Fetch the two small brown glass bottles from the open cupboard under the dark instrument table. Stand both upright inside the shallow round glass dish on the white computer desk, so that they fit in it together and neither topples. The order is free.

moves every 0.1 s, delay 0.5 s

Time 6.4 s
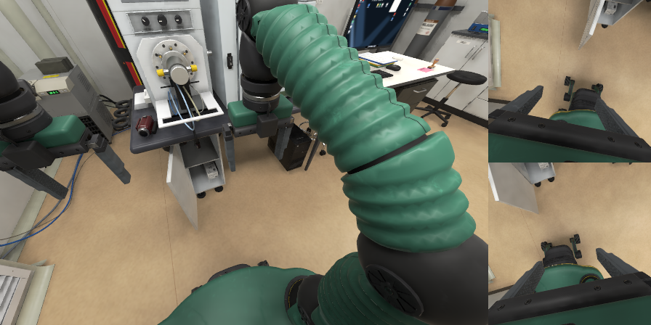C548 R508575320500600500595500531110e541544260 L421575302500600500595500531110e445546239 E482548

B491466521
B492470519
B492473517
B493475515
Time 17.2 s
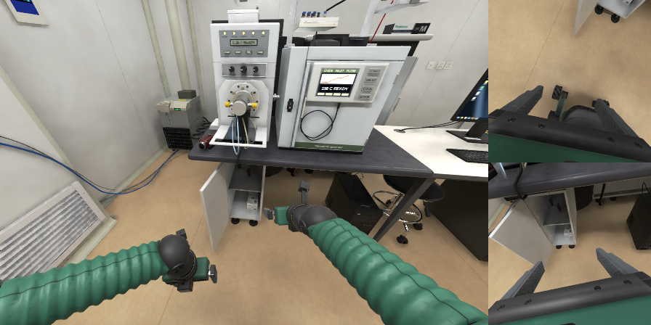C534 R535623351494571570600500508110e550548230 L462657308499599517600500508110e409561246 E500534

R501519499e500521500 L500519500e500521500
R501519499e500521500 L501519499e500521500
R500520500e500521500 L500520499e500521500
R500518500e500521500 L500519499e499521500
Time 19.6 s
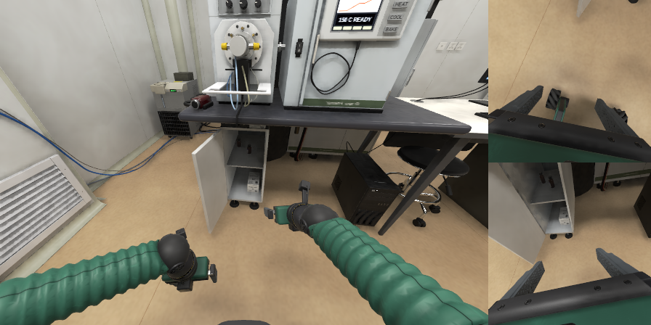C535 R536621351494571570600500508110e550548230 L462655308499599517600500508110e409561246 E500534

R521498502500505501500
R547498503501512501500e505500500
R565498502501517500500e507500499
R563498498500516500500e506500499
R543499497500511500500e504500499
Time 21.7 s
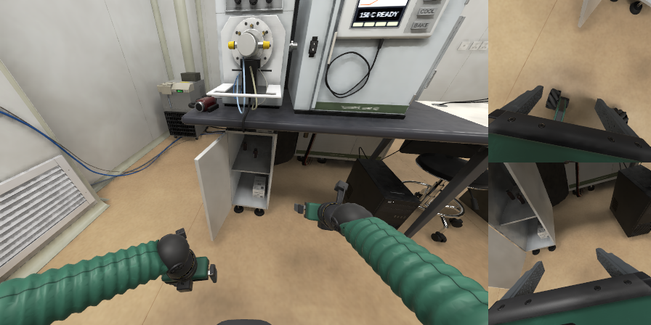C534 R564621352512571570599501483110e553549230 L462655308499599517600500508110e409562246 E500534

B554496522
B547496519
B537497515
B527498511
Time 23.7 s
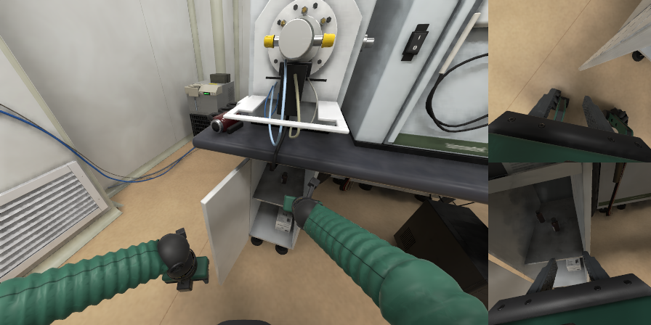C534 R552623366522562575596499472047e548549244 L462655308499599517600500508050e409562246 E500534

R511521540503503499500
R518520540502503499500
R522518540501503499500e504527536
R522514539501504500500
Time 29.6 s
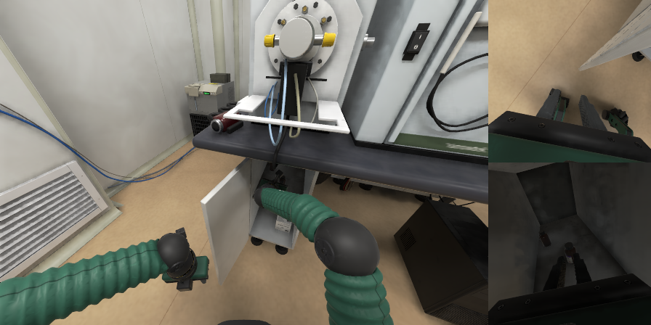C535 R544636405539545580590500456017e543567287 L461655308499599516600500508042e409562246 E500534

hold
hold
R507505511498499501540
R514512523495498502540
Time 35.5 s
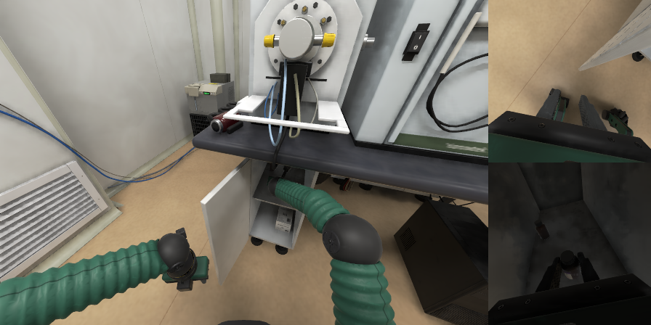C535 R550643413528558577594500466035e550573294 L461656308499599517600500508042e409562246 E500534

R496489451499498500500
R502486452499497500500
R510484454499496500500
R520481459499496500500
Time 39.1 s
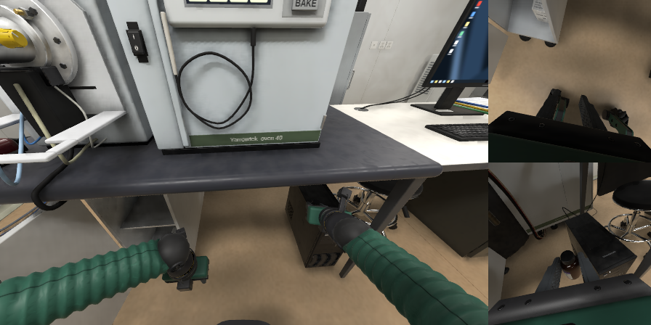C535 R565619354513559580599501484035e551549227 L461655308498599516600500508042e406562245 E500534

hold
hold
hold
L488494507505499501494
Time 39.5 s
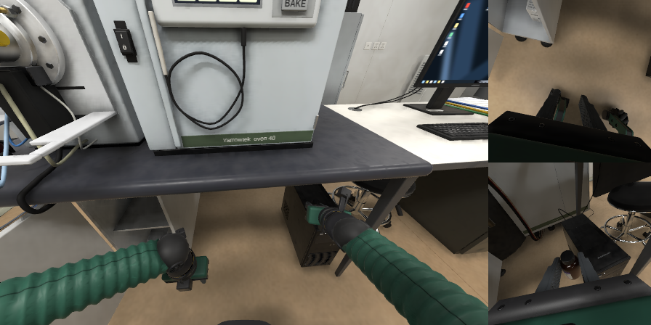C534 R565619354513559580599500484035e553549227 L461656308499599517600500508042e408562246 E500534

L475489515510498502500
L464485521514498502500
L459483525516498503500
L456481527517497503500
L455480527518497504500
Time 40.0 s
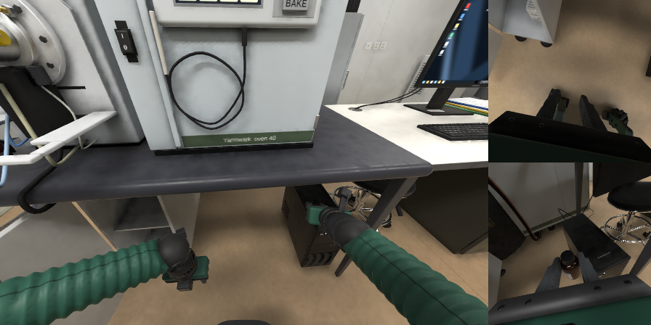C534 R566619354513559580599500484035e554549227 L461656308499599517600500508042e409562246 E500534

L454480527518497504500
L455480527518496504500
L455479526518496504500
L455479526518497504500
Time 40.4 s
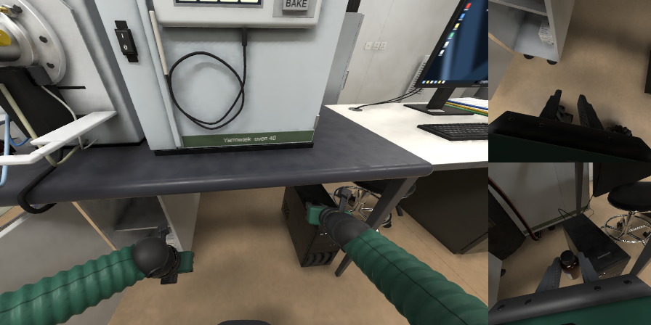C534 R566619354513559580599500484035e554549227 L448650316496594534599501511036e402566235 E500534

L455479526518497504500
L455478526518497504500
L455478527518497503500e488516493
L455480528518496503500e482521500
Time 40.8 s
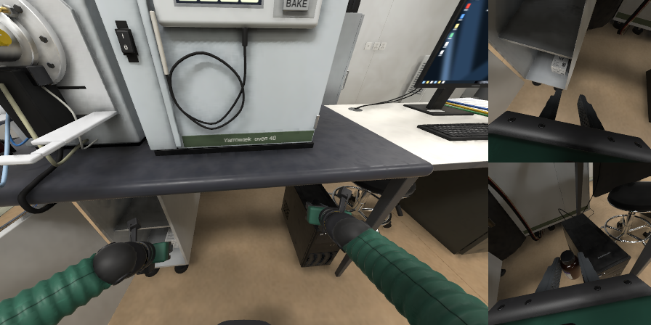C534 R566619354513559580599500484035e554549227 L428642328490582556599501516036e398571223 E500534

L459486533516496503500e478524512
L464493538513496503500
L471502542508495502500
L478508545505494501500
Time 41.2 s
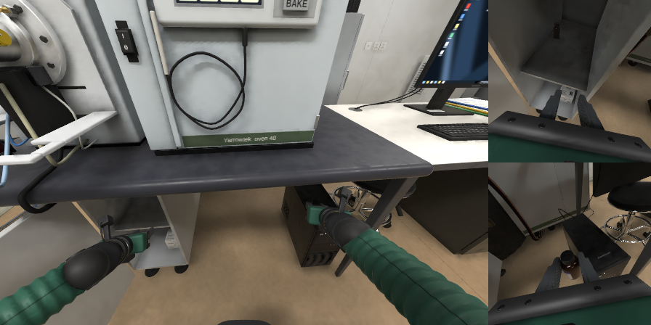C534 R566619354513559580599500484035e554549227 L409634340483565574598502521036e396576216 E500534

L483512547503494501500
L485514547501494501500
L487513548500494501500
L487512548500493500500
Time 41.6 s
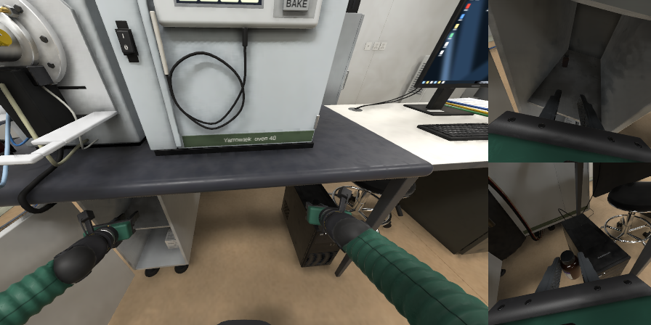C534 R566619354513559580599500484035e554549227 L391629354477546586597500526036e387585221 E500534

L487509549501491500500
L487507549501490501500
L489506548500490501500
L489504545500491500500
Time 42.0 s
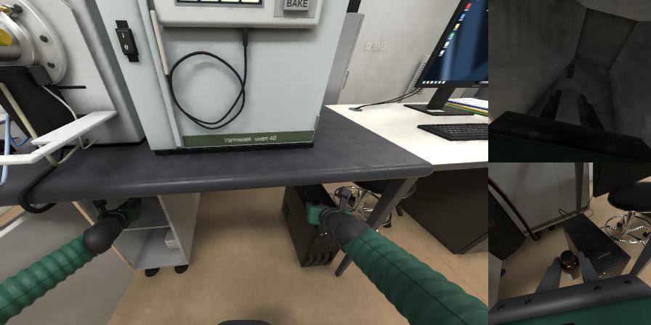C534 R566619354513558580599500484035e554549227 L382634374470543585594500534036e381594242 E500534

L491502537501492500500
L494501528501494501500e516515531
L498500516e510510518
hold
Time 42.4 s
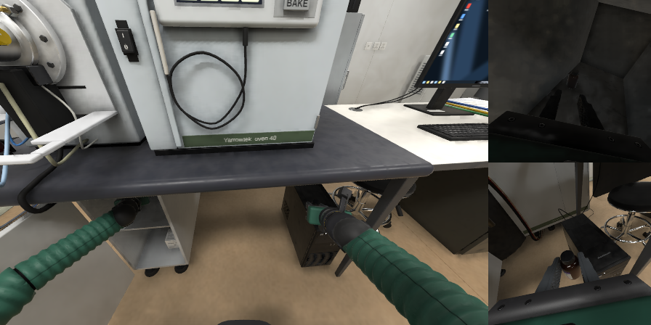C535 R566619354513558580599500484035e554549227 L377639392461543582590500543036e383600265 E500534

hold
hold
hold
hold
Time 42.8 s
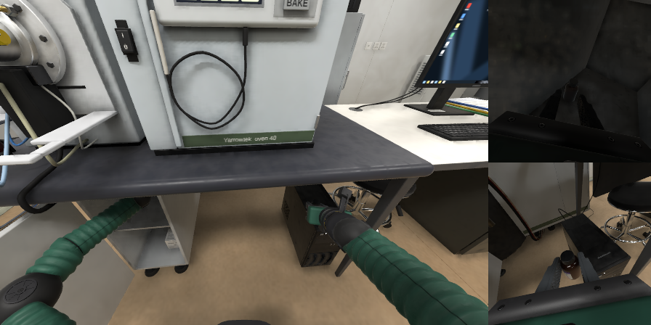C535 R566619354513559580599500484035e554549227 L371642411451543576584500554036e391605282 E500534

hold
L502497500
hold
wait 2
L494499509
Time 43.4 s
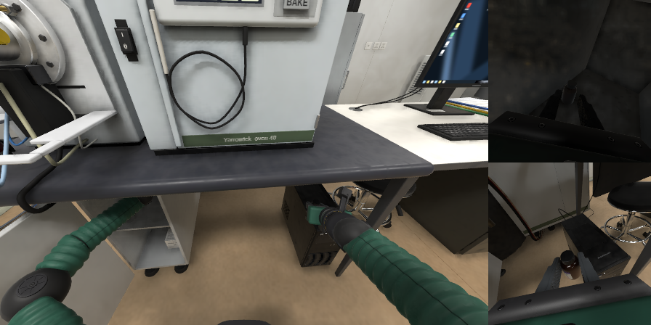C535 R566619354513559580599500484035e554549227 L371642412450542576584500555036e392606284 E500534

L488500519
L487501523501499500500
L487499521
L488500519
L490498516
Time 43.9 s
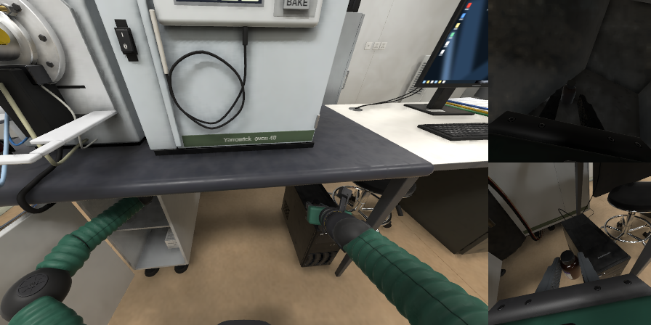C535 R566619354513559580599500484035e554549227 L372641412450542576584500555036e393606284 E500534

L494498509
hold
hold
hold
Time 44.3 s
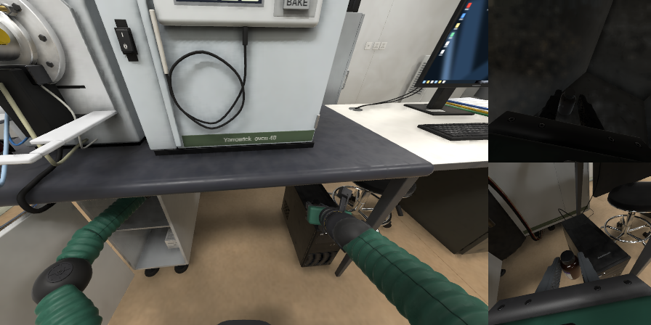C535 R566619354513559580599500484035e554549226 L366643421450542575583500556036e398610292 E500534

hold
L501497500500500500495
hold
L501498499500500500495
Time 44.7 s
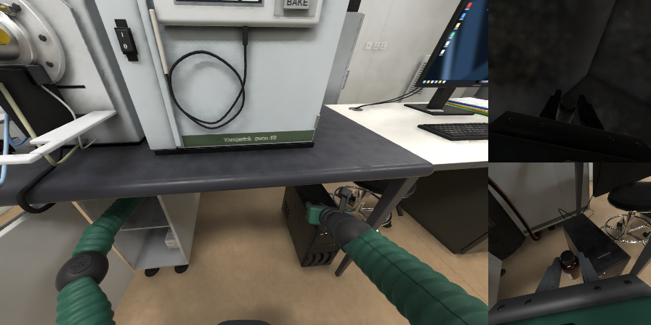C535 R566619354513559580599500484035e554549226 L363643425450542575583500556036e402612296 E500534

L500498499500500500495
hold
L501498500500500500495
L501498499
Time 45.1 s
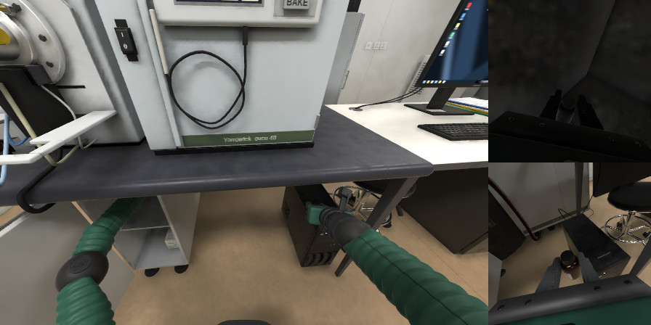C535 R566619354513559580599500484035e554549226 L363643426450542575583500556031e402612296 E500534

L500498499500500500495
hold
L501498500500500500495
hold
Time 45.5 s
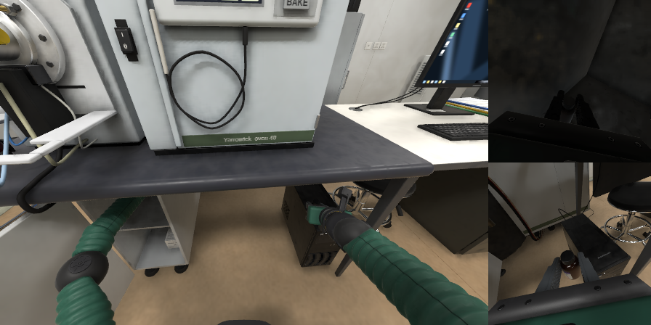C535 R566619354513559580599500484035e554549226 L363643425450542575583500556026e402612296 E500534

L501498499500500500504
L500498499
hold
hold
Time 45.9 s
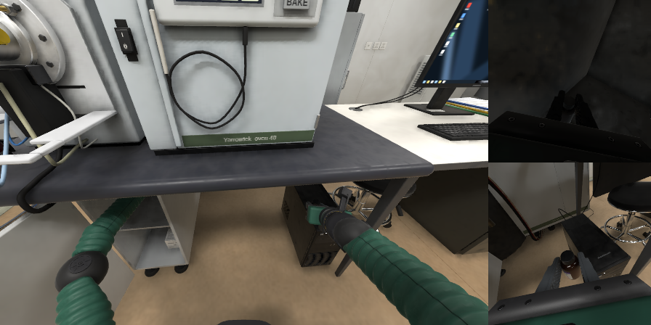C535 R566619354513559580599500484035e554549226 L363643425450542575583500556023e402612296 E500534

R489498499500497500500 L505493494500501500500
R475498499500494500500 L509489488
R465497499500492500500 L513488481e484489482
R460498499500490500500 L516493476500501500500
R458498498500489500500 L518495467500502500500
R460499498500490501500 L519496459500504500500
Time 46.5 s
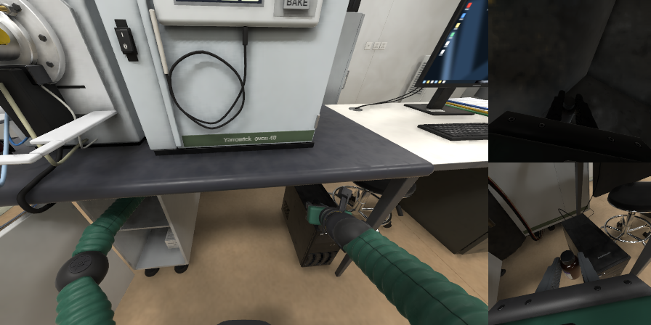C535 R566619354513559580599500484035e554549227 L363643425450542575583500556023e402612296 E500534

R467499498500492501500 L518495453500507500500e474485454
R475499498500493501500 L516494451499509500500e476486449
R486499498 L515492450499510500500e480486447
L515491450500510500500
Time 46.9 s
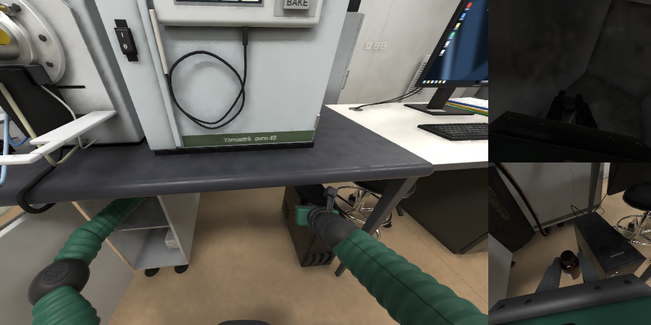C535 R552618353505559581600499495035e555549226 L368640418450542576584500555023e396608288 E500534

L515490450500509499500
L516488451500508499500
L516485452499507500500
L515482452499506500500
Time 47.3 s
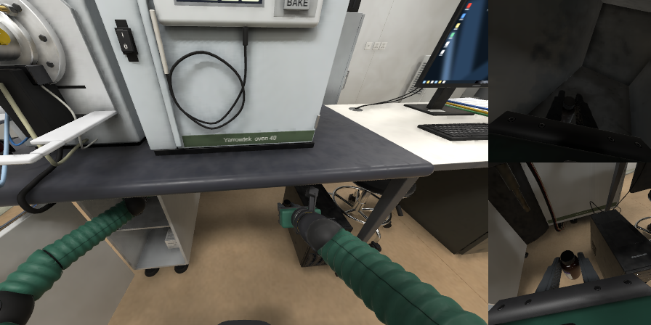C535 R538618353494559581600500507035e556549227 L376639399457542580588500547023e385601269 E500534

L515481454500505500500
L514482457500505500500
L512485464500504500500
L509487473500503500500
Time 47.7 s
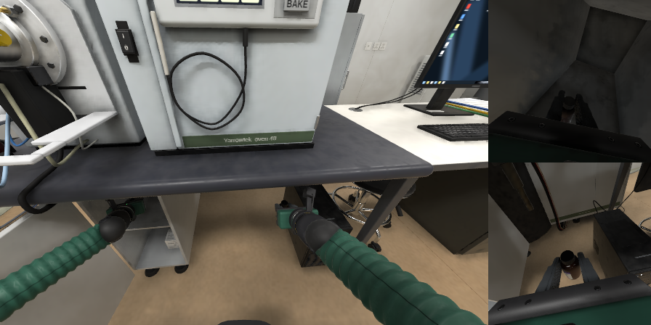C535 R536619353493559581600500508035e556549227 L382636378468542585594500535023e381595246 E500534

L505492485500502500500
hold
hold
hold
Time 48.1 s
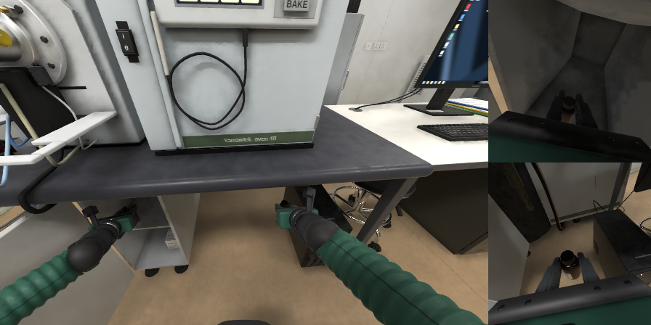C534 R536619353493559581600500508035e556549227 L388629358474542587596500528023e385588225 E500534

hold
hold
hold
L500497499
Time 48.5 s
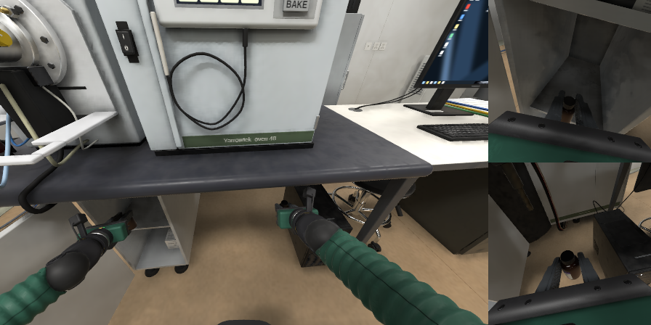C534 R536619353493559581600500508035e555549227 L390626351477542588597500525023e388586216 E500534

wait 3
B498497500
B490490500
R502498499 L501497499 B480480500
B471471500
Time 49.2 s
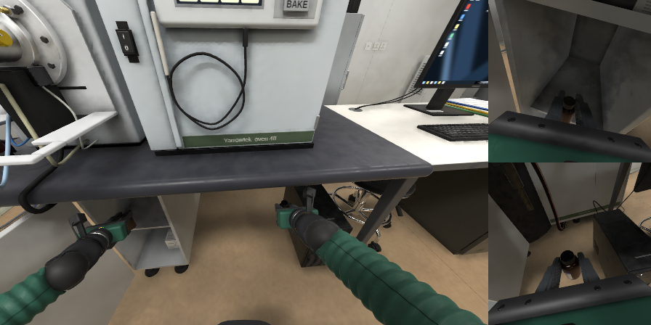C534 R536619353493559581600500508035e555549227 L390626351477542588597500525023e388586216 E500534

B464465500
B460461500
B459460500
B461461500
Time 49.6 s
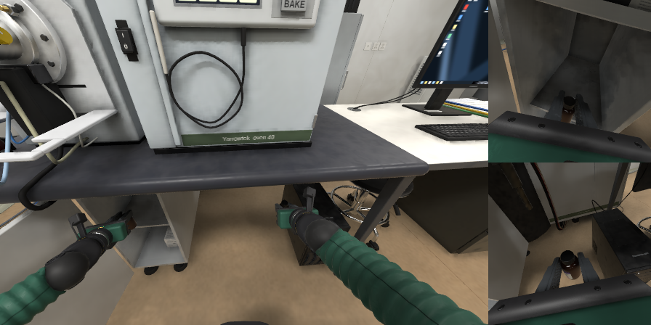C535 R537619353493559580600500508035e555549228 L391626351477542588597500525023e388585217 E500534

B465466500
B472473500
B482482500
R499499501500500499500 B492492500
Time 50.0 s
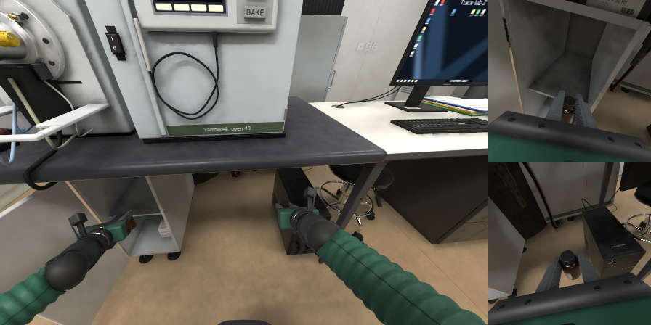C534 R537619353493559581600501508035e554549229 L390626351477542588597500525023e387585218 E500534

B497495496
B497489489
B495479482
R503499499 B492470474
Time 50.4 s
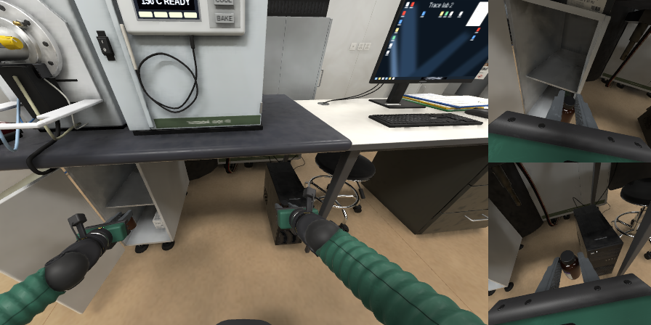C534 R536619353493559581600501508035e554549228 L389625351477542588597500525023e387586217 E500534

B489463466
B486457459
B484451454
B482445449
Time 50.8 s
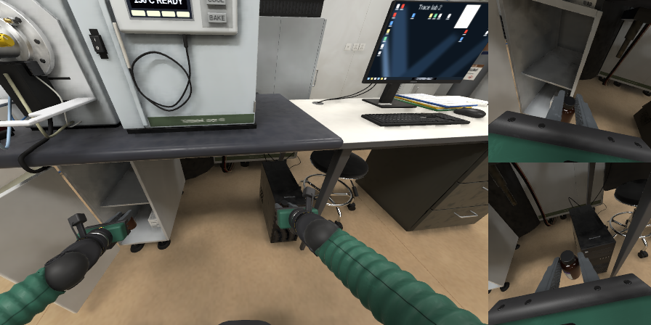C534 R537619353494559581600499508035e555549228 L390626351477542588597499525023e388586215 E500534

B481441445
B479439443
B478437441
B478436440
